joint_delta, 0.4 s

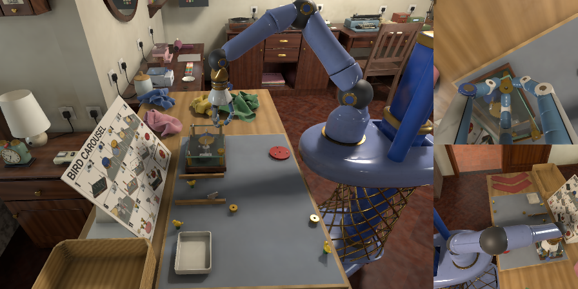R joints 43 40 51 95 -34 62 -104, 539 -66 102, 0 0 -100, -53 85 0, 25, tips 0 -19 148, 18 11 147, -18 11 147. Torso joints 515. Base. Camera 556 849 648, 0 -81 -58, -100 2 -3

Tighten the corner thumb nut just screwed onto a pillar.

R503491507491510515493503t500496500i501500499m500500500 B500500500
